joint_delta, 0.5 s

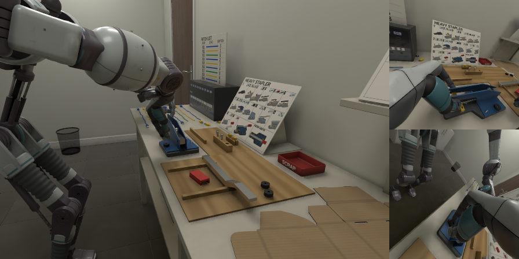R joints 111 73 -105 118 118 -53 -91, 542 -257 103, 24 11 -97, -43 90 -1, 10, tips 22 37 153, 23 79 155, 9 56 79. L joints 84 54 -92 135 8 -54 128, 559 -3 102, 11 -69 -71, -99 -16 0, 17, tips 21 -32 153, 23 -84 155, 9 -54 93. Torso joints 464. Camera 534 -1143 385, 14 95 -30, 99 -14 0

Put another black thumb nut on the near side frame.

R463399517482510455427490t501504499i501496499m500499504 L493498497494494505503501t500500500i500500499m500500500 T505
